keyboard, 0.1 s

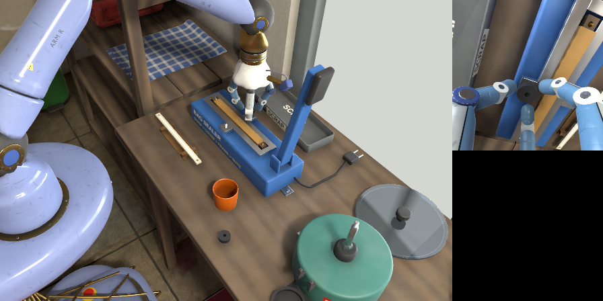R 59 669 773, -1 100 1, -91 -1 -42, 33, tips 0 -24 146, 21 12 146, -21 12 146. Base. Camera 1562, 0 73 69, 100 0 0

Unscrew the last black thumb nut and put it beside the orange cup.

-
